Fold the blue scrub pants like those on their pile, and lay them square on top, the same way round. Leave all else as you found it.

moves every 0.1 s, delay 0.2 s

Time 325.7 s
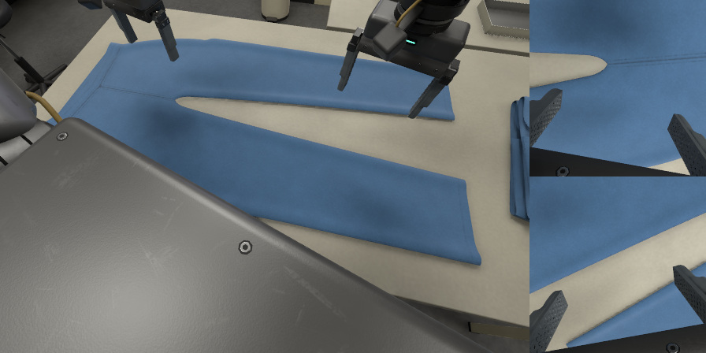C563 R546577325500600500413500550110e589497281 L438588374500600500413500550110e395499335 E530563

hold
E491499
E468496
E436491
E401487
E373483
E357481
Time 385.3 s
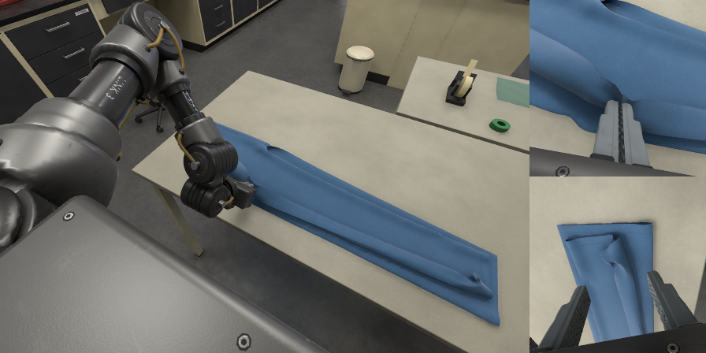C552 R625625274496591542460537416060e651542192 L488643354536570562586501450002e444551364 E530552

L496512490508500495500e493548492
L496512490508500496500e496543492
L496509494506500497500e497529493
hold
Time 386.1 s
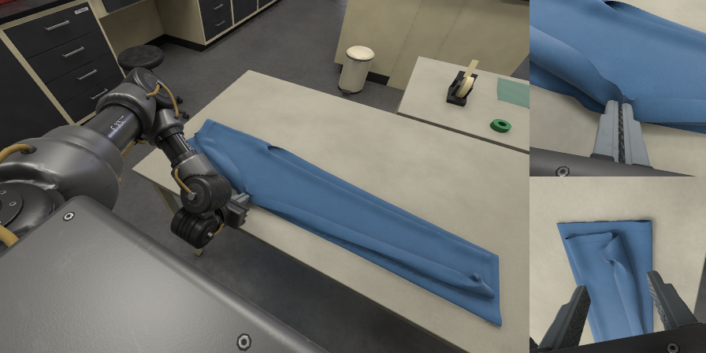C552 R626624274496591542460537416060e652542191 L486649348542557571586500449002e437576360 E530552

hold
R500501502499496499500
R501503503498492499503
R501504504497489499500
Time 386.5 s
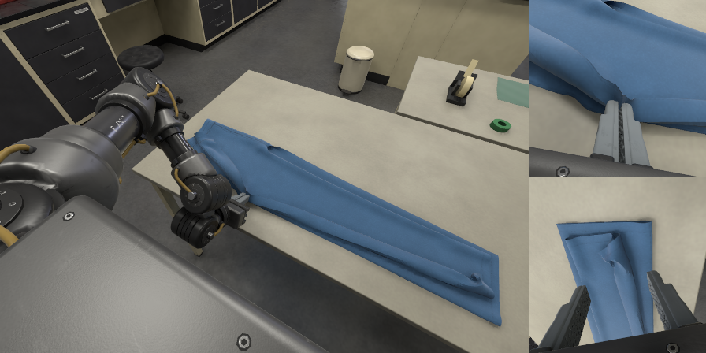C552 R626624274496591542460537416060e652542192 L486649348542557571586500449002e437576360 E530552

R500505505497488499495
R500505506496486499500
R501506506496485499497
R501506507496484499500
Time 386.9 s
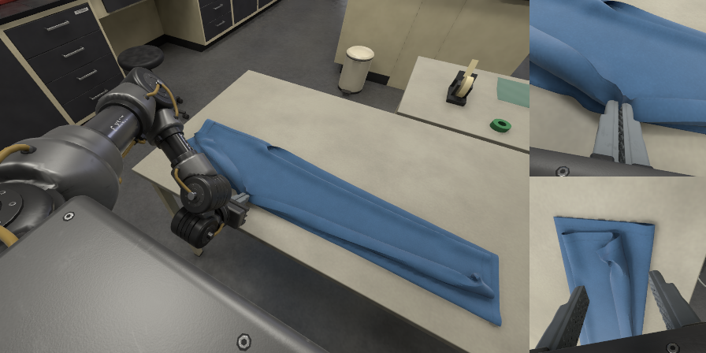C552 R626625276492592538472535410059e652541195 L486649348541557571586500449002e436576360 E530552

R501506507495483498500
R501506507495482498500
R501507507495481498497e498493528
R501508508495481498500
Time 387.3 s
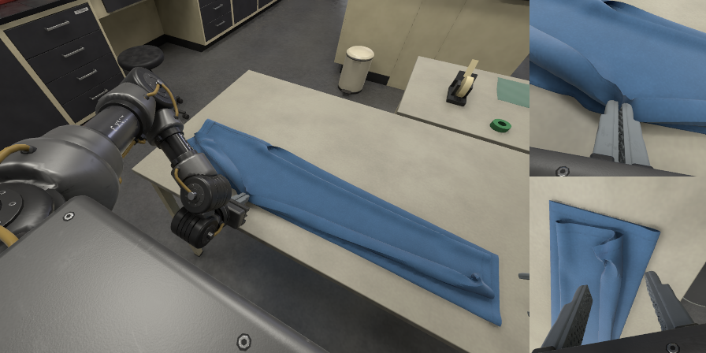C552 R626628279486595529497528404056e653540205 L486649348541557571586500449002e436576360 E530552

R501508508495480498500
R501508508494480498500
R502507508494480498500
R502507508495480498500e495502529
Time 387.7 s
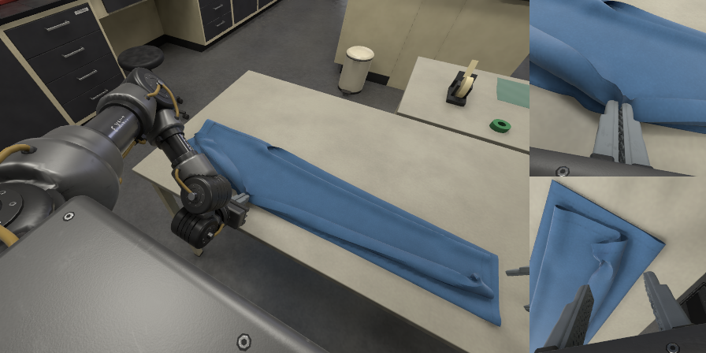C552 R627632282481597517523521405053e652538217 L486649348541557571586500449002e437576360 E530552

R501507508495480498496e494505529
R501507507495481498500
R501507508495481498495
R501507508495482498500
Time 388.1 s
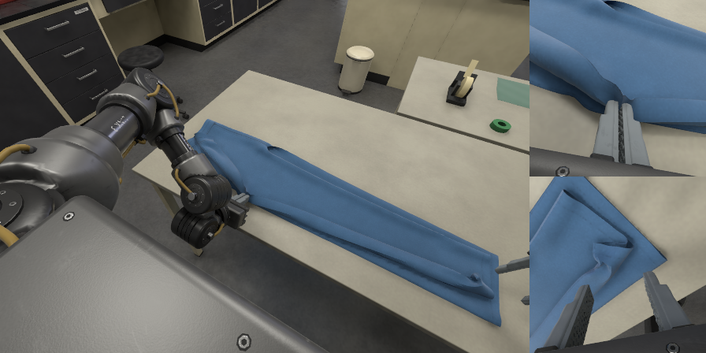C552 R627634285481598504549513414052e649538229 L486649348541557571586500449002e437576360 E530552

R501506508495482498500
R501505507495483498500
R501505506496484498500e491506523
R501505505496486499503
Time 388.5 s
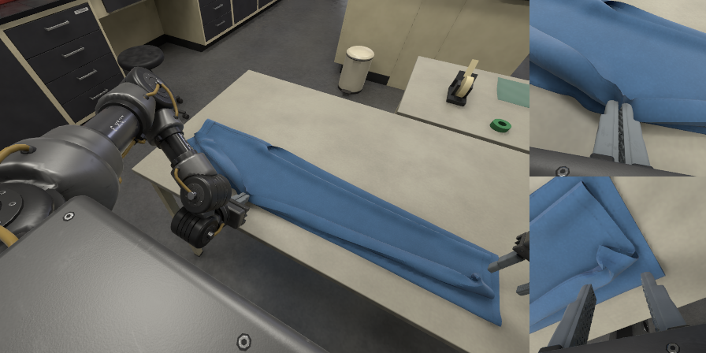C552 R628637288483598494567507426048e646538238 L486649348541557571586500449002e437576360 E530552

R501506505496487499497
R501505505497488499500
R500504504498490499500
R500502502499494499500
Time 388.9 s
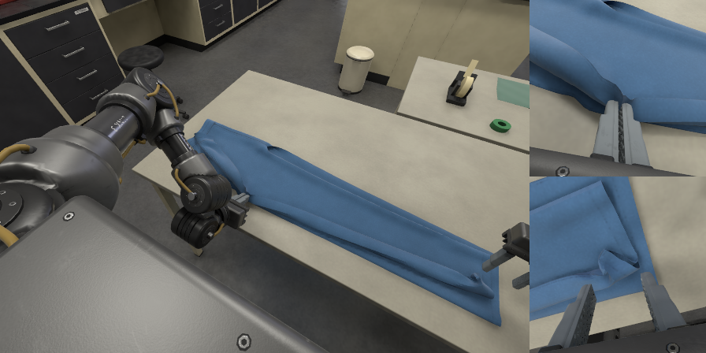C552 R628639290487598485582502443051e641540249 L486649348541557571586500449002e437576360 E530552

hold
hold
hold
hold
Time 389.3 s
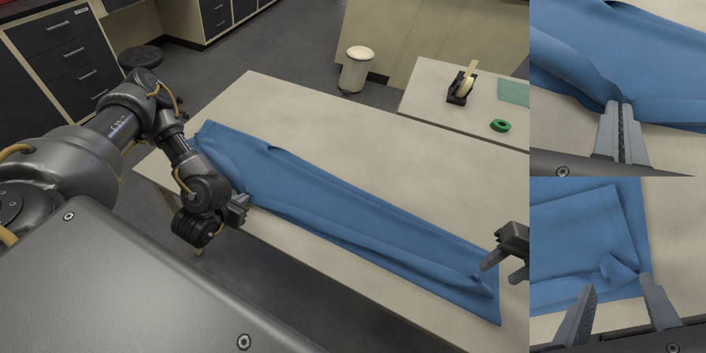C552 R628640291490598482587500450045e640540251 L486649348541557571586500449002e437576360 E530552

hold
hold
R499503500
R499506500
R498510501
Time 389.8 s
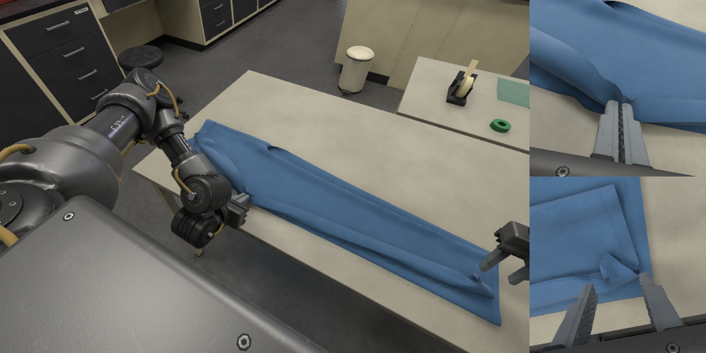C552 R628640291490598483586500450045e640540251 L486649348541557571586500449002e437576360 E530552

R498511501
R498513501
R498513501499500500500
R498514501
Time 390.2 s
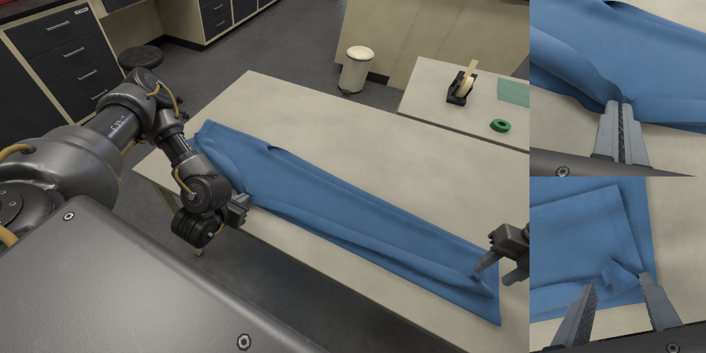C552 R627645292489598482586500450045e640543252 L486649348541557571586500449002e437576360 E530552

R498513501
R498513500
R498512501
R499511501
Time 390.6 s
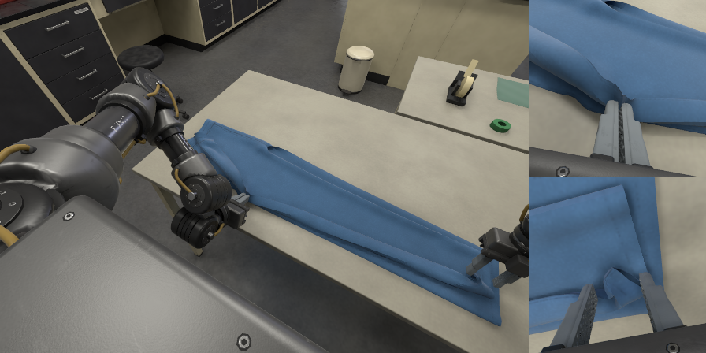C552 R627650292489598481586500450045e639547254 L486649348541557571586500449002e437576360 E530552

R499508500
R499504500
R499502500
hold
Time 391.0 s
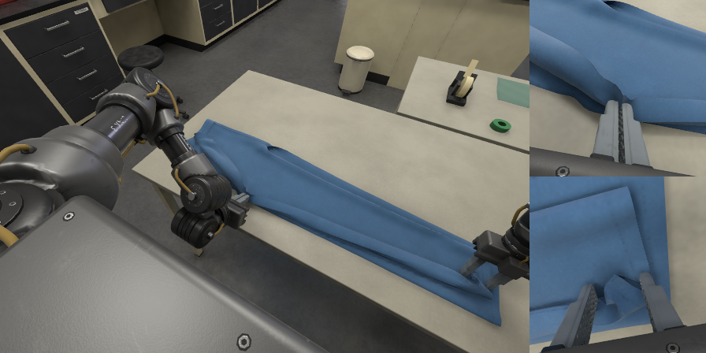C552 R626654292489598481586500450045e638549255 L486649348541557571586500449002e437576360 E530552

hold
hold
R500500500500500500496
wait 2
R500500499500500500497
hold
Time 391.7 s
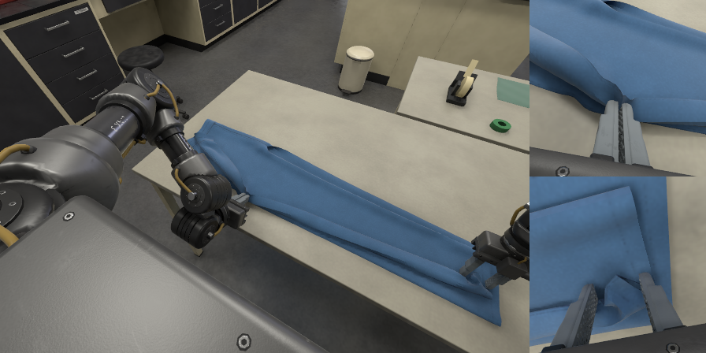C552 R626654292489598482586500450041e638550255 L486649348541557571586500449002e437576360 E530552

hold
R500499500500500500496
hold
R500500500500500500497
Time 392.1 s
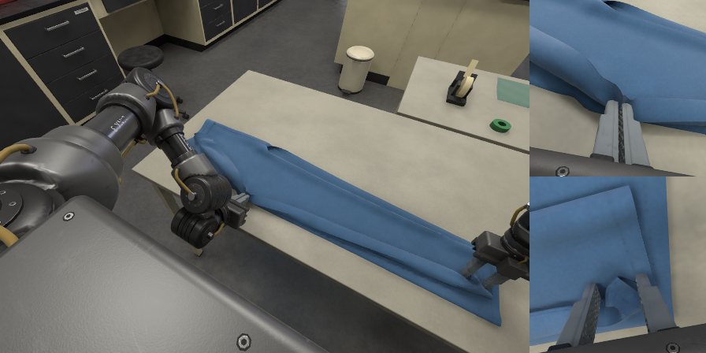C552 R626654292489598482586500450038e638550255 L486649348541557571586500449002e437576360 E530552

hold
R500500500500500500496
hold
R500500500500500500497
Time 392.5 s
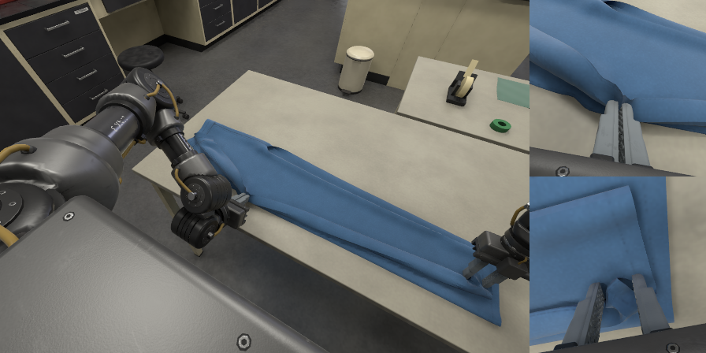C552 R626654292489598482586500450031e638550255 L486649348541557571586500449002e437576360 E530552

hold
R500500500500500500496
hold
hold
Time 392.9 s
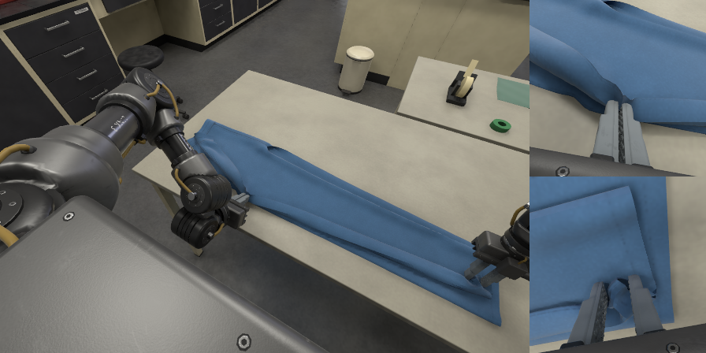C552 R626654292489598482586500450020e638550255 L486649348541557571586500449002e437576360 E530552

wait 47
R500500499500500500496
hold
hold
R500500500500500500496
hold
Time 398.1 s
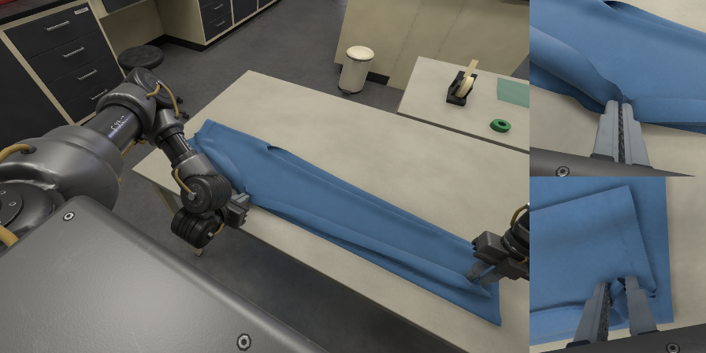C552 R626654292489598482586500450016e638550255 L486649348541557571586500449002e437576360 E530552

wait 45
R500500500500500500496
hold
hold
R500499500500500500497
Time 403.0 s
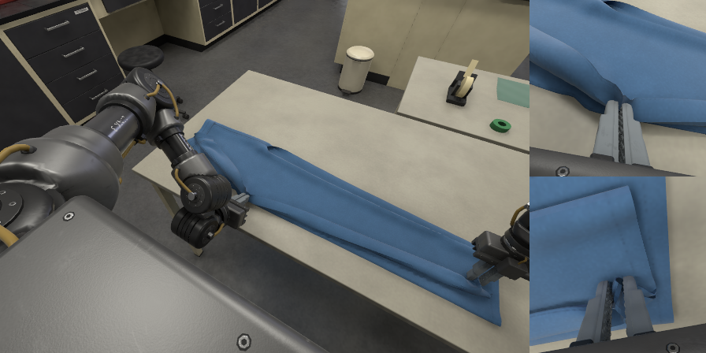C552 R626654292489598481586500450010e638550255 L486649348541557571586500449002e437576360 E530552

hold
R500500500500500500505
R500500500500500500497
hold
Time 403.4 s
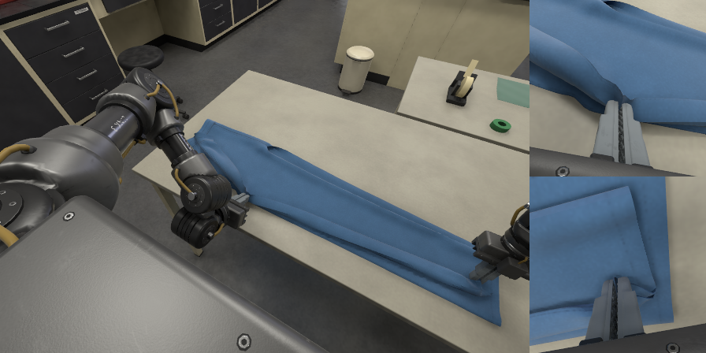C552 R626654292489598481586500450003e638550255 L486649348541557571586500449002e437576360 E530552

R500500500500500500497
hold
hold
hold
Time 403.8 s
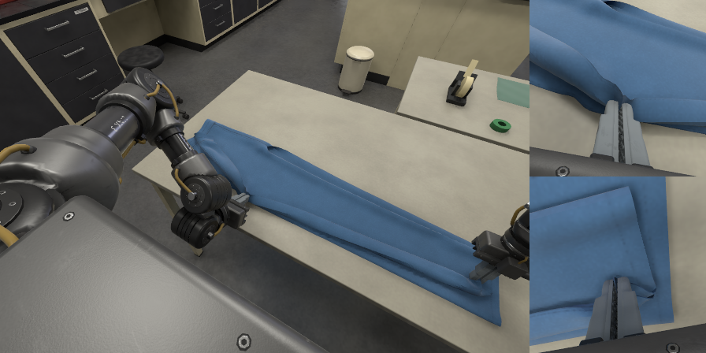C552 R626654292489598481586500450003e638550255 L486649348541557571586500449002e437576360 E530552

hold
R500500500500500500505
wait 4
R500498497503500499500 L500499500498500501500e494499500
R500496495505500497500 L501498501496500502500e490496500
R501494493506500496500 L501498502495500503500
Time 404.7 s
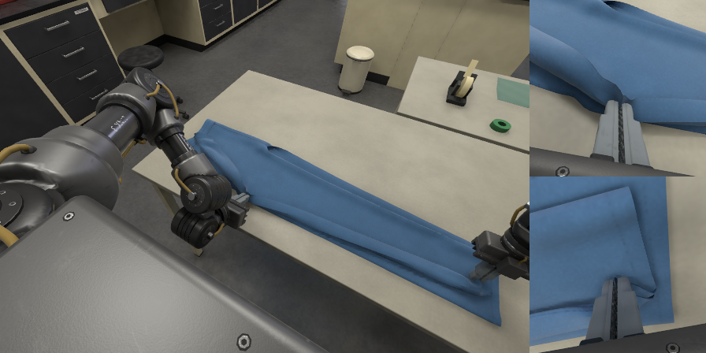C552 R626654292490598482586500450003e639549254 L486649348541558570586500449002e436576360 E530552

R501492493506500496500 L502497503495500504500e488490501
R502492493507500496500 L502497505494499504500
R501492494508500496500 L503496505493500504500
R501491494508500496500 L505495504492501504500e505466507
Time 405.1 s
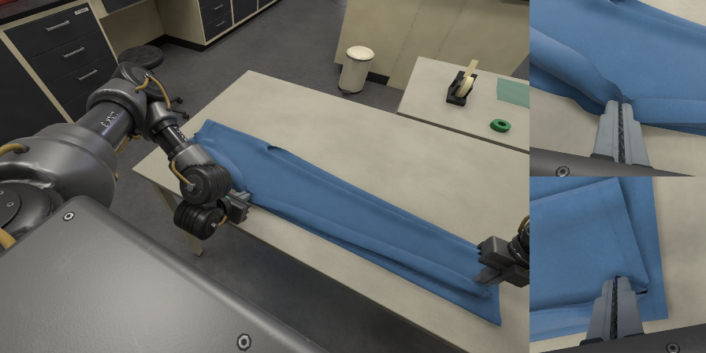C552 R627651289496599491586499450003e643547247 L486648350538565566587501450002e431572360 E530552

R502490494509500496500 L506493505492501504500e524445510
R503490494509500495500 L506491509492500504500e545431510
R504490495509500494500 L505490511491500505500e536442504
R504489496510500494500 L504489512491499506500e513464500
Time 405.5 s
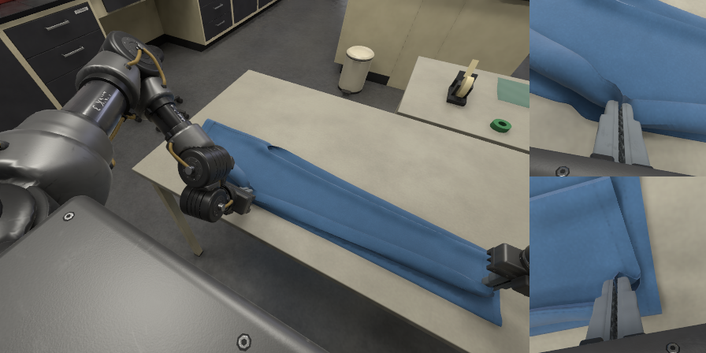C552 R627646287502600503586500449003e647544238 L489645352535573558586499449002e439553363 E530552

R503488496510500494500 L503490512491499506500e493477498
R501487497510500494500 L504488513491499506500e486483498
R502488497510500494500 L506489513491500506500e483487497
R503487498511500494500 L509486514492500505500e483490497
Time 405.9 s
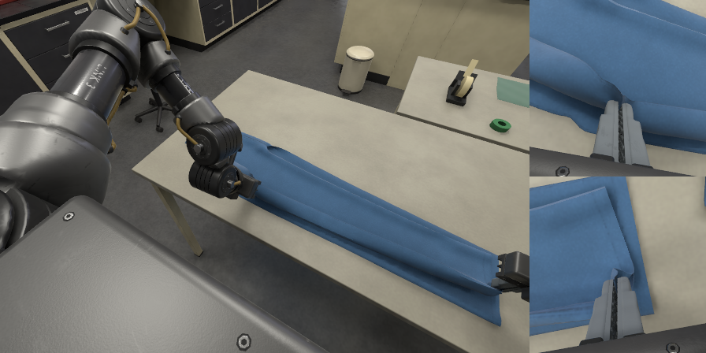C552 R629643286510598517586500449003e650542230 L491641357528583549586500450002e440542363 E530552

R503487499511499494500 L510485514495500503500e488494498
R504486501511499493500 L509481516e489495498
R505484504511500493500 L509479518501500499500e492493498
R506483506511500494500 L510476520503500498500
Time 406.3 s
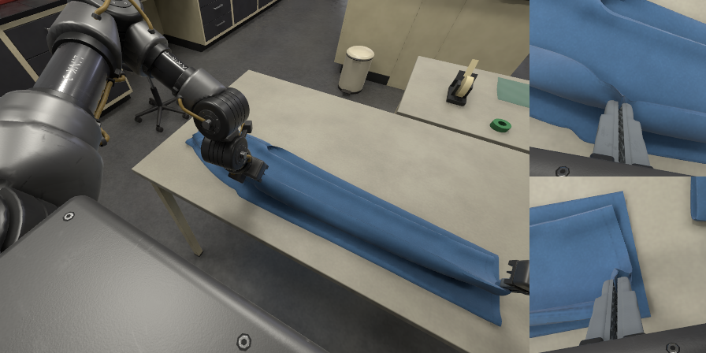C552 R630637285518593531587500450003e651542222 L494635362524587542586500450002e434539362 E530552

R507483508511500494500 L512474521504500498500
R509484510511500494500 L514472522504500498500
R509484511511500493500 L514472523504500498500
R509484513511500493500 L513473524504500498500
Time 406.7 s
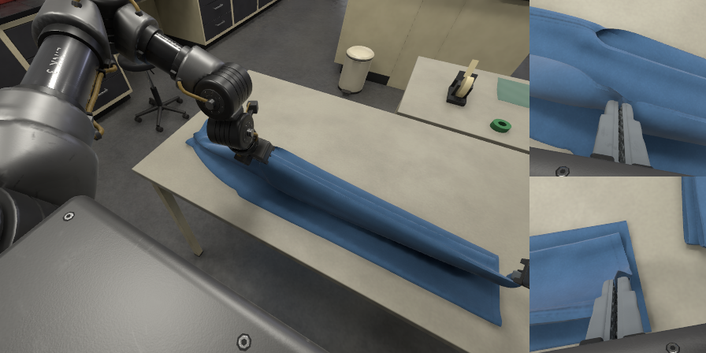C552 R632630289526585545586500450003e652542217 L499625371527585546586500450002e432534361 E530552

R508485513510500494500 L512474524503499498500
R508487512509500495500 L512477522503499499500
R508488512508500495500 L512478521503500499500
R508488512507500496500 L512480520503500499500
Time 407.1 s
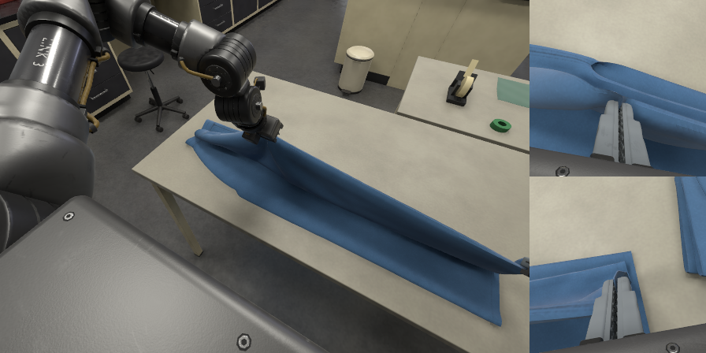C552 R635625293532577555586500450003e653543214 L504616379529583549587500450002e431530360 E530552

R508488512506500497500 L511481520503500498500e503491498
R508489512505500497500 L511482520503500498500e504491498
R508490512504500497500 L510483520503500499500
R508491512504500497500 L510484519503499499500
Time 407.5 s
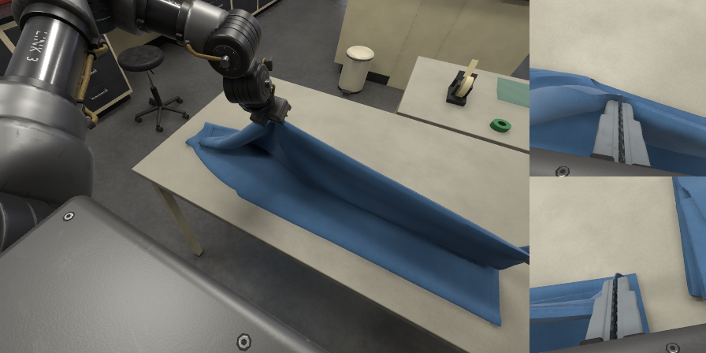C552 R639620299536569563586500450003e653544211 L509607388531580552586500449002e432525359 E530552

R508491513504500497500 L510485518503499499500
R508492512504500497500 L509486517503500499500
R507492512504500498500 L508487517503500499500
R507493511503500498500 L507487516503500499500
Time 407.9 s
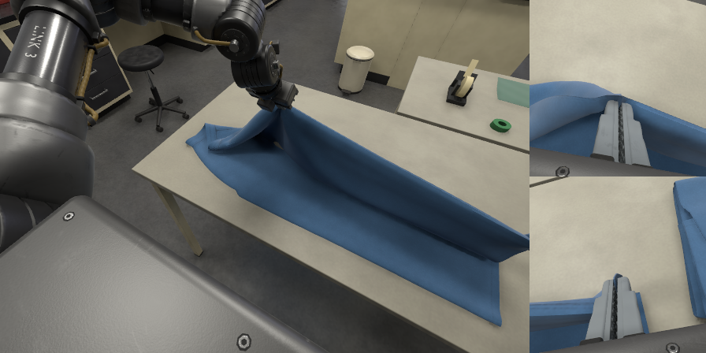C552 R641616303538565566586500450003e653545211 L513602394531578554586500450002e434524359 E530552

R508493511503500498500 L507488515503499499500
R507494510503500498500 L507490514502499499500
R507495510503500498500 L506491513502499499500
R506496509503500498500 L505492511502500499500
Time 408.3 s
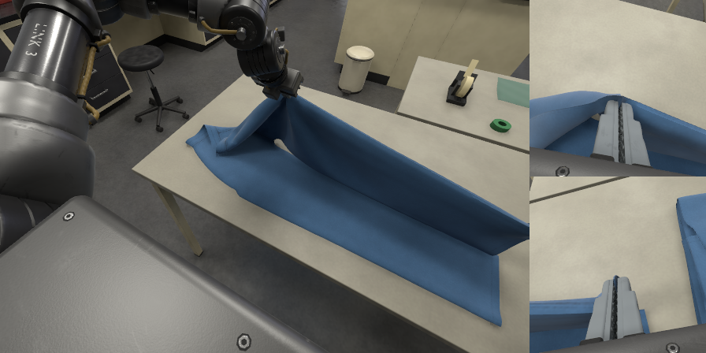C552 R644613308540560569586500450003e653546211 L517597401533576556586500450002e436523359 E530552

R505496508502500498500 L504493509502500499500
L502496506
R502499501
hold
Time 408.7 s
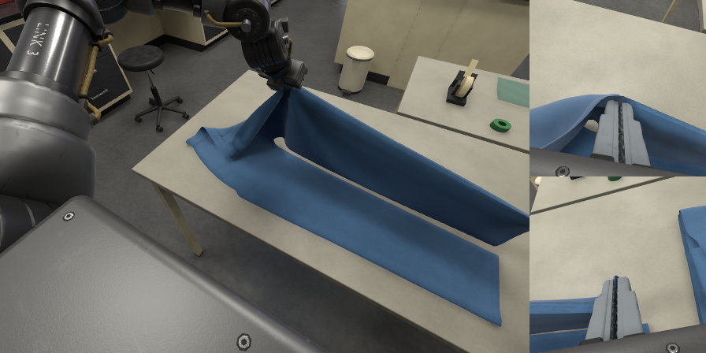C552 R646612312541557571586500450003e653547212 L519594404534574557586500449002e437523359 E530552

hold
hold
hold
L498500501
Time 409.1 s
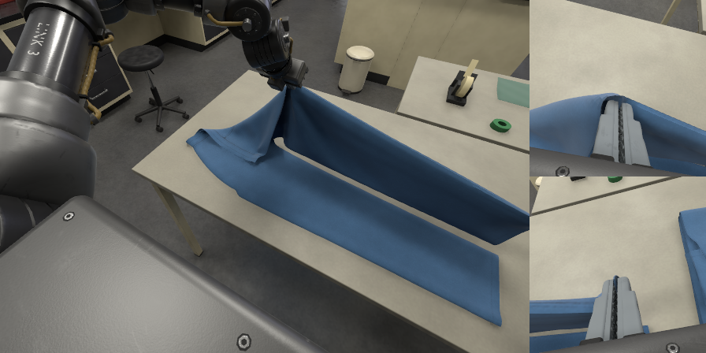C552 R646612312541557571586500450003e653547212 L519594404534574557586500449002e437523359 E530552

hold
hold
hold
hold
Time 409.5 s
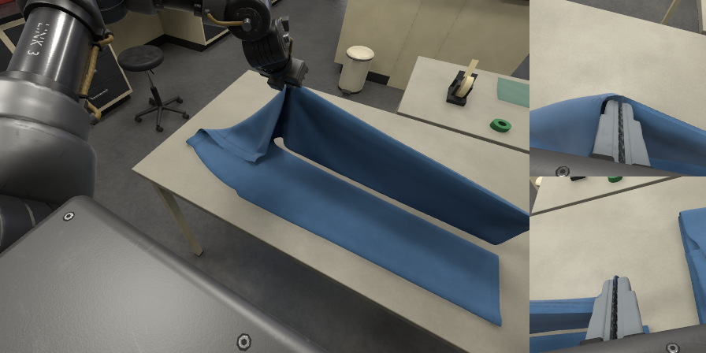C552 R646612312541557571586500450003e653547212 L519594404534574557586500449002e437523359 E530552

hold
hold
hold
hold
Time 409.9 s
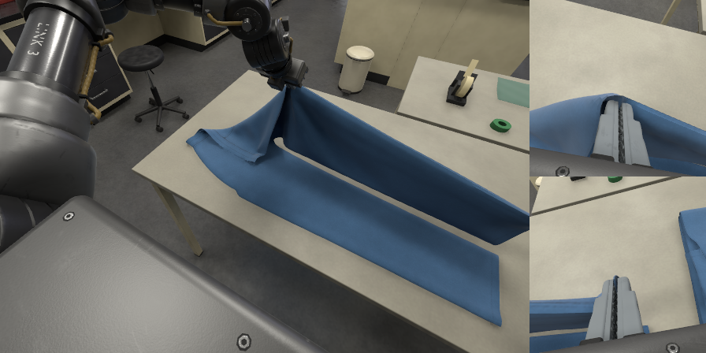C552 R646612312541557571586500450003e653547212 L519594404534574557586500449002e437523359 E530552

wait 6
R499501496 L496502496500499501500
R497502493 L493503492499499502500
R496502491 L491504489498499502500e498495498
R496502490 L491504488497499502500
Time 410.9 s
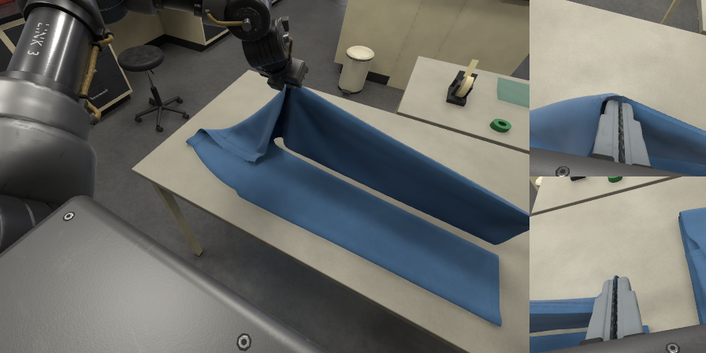C552 R645612311541557571586500450003e653547211 L518594403534575557586500449002e437522359 E530552

R495503489500500499500 L490506487497499502500
R495504488 L490506486497500503500
R495505487e500500492 L489508484497500503500
R495505486e501501491 L488509483496499503500
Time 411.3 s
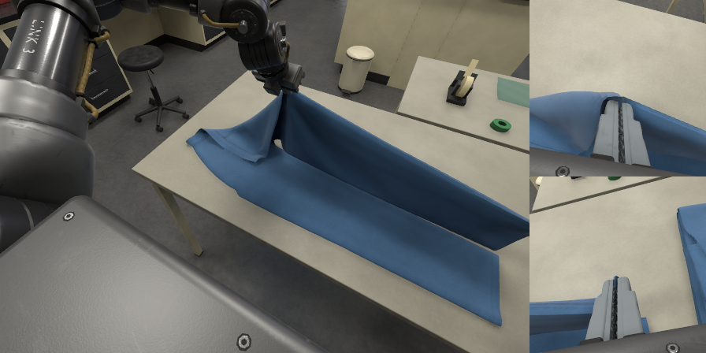C552 R643612307542556571586500450003e653548208 L515596399532578554586500450002e435521358 E530552

R494505486 L487511482496499503500
R493507486 L487511482496499503500
R493507485 L488513482496500503500
R493508485 L488514482495500504500
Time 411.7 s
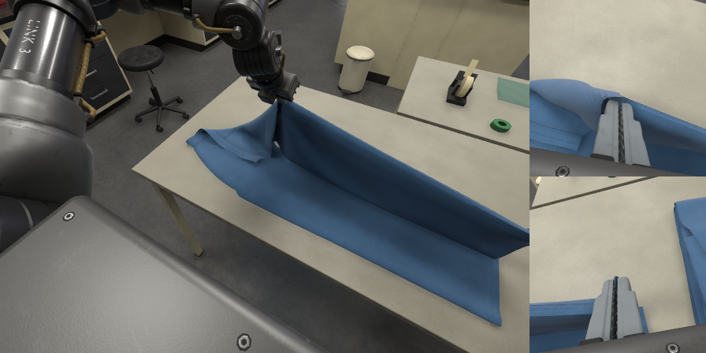C552 R641614302542556571586500450003e653549205 L511600392529582550586500450002e434521358 E530552

R493508485501501500500 L488515481495499504500
R493509485 L487516480496499503500
R493510484501500499500 L487518479
R492510484 L487520479498500501500e498506501
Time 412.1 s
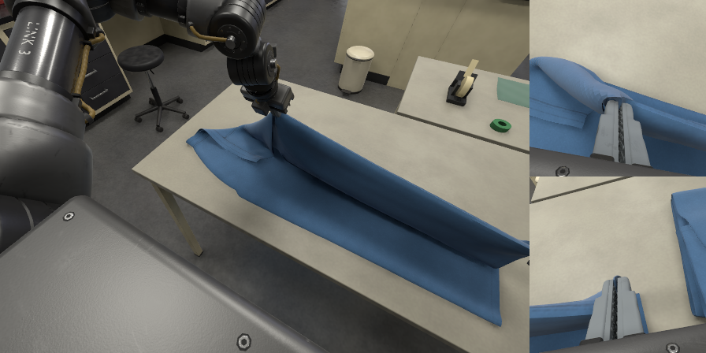C552 R638617297542556571586500449003e653553200 L507605385525586545587500450002e433523358 E530552

R491512484501499499500 L487524479
R491512485502500499500 L487526479499500501500
R493514484502500499500 L486528479
R494514485502500499500 L487528479499500501500
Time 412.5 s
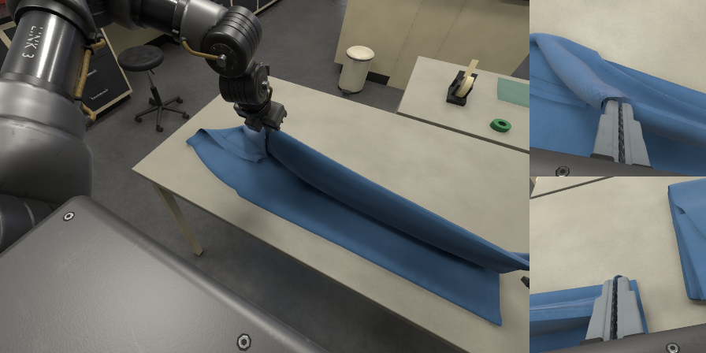C552 R634622291542555572586500450003e652562192 L503613377525587543586500450002e432526359 E530552

R495515486502500498500 L488527480499499501500
R495516486502500498500 L489527481
R496516486 L489526483501500500500
R497516487502500498500e492525500 L490524485503500499500
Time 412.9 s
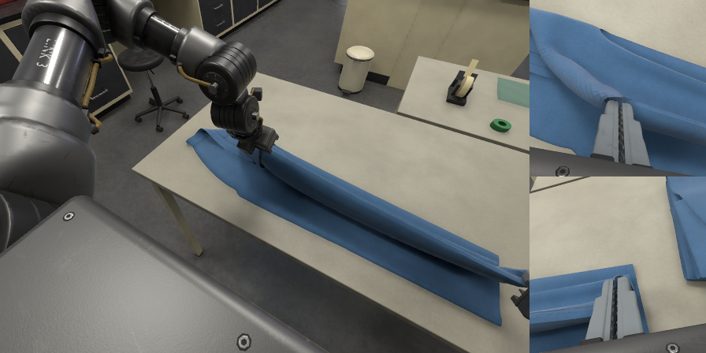C552 R631627285543553573586500450003e649576187 L498624369524588542587500450002e433533361 E530552

R496516489e491524502 L491522486506500497500
R496517489501501498500 L491521487509500495500e503532505
R496517490501501499500 L492519488511500494500e504536503
R496516491502501499500 L493518489511500494500e509534502
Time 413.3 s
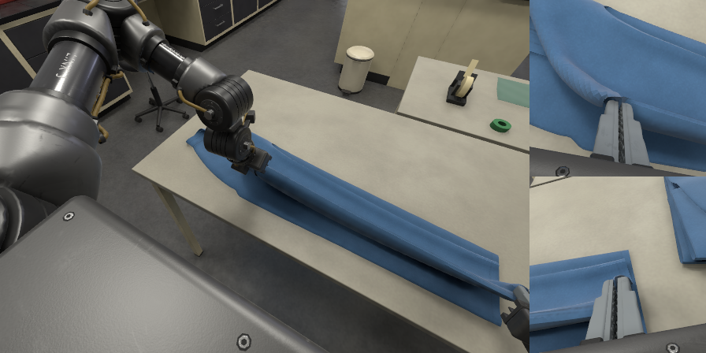C552 R629634280543551574587500450003e646585187 L495634362526585547587501450002e434543363 E530552

R497516492 L494518490511500494500e517528502
R497516492501500499500e492514492 L495518490510500494500e529520502
R497516493e491511490 L496516491509500494500e536506502
R497515493501500499500e492512490 L495514493509500495500e523509500
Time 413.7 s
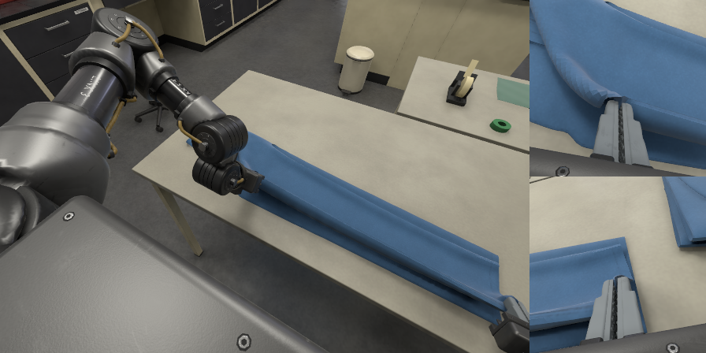C552 R627641276544549575586500449003e643592186 L492641358533574558587501450002e440554363 E530552

R497514494e493511493 L494512496509499496500e505521499
R497513495501500499500e493509493 L494512495507499496500e494531497
R498511496 L495511496507500496500e496533495
R499510497501500500500 L497509496506500497500e497528496
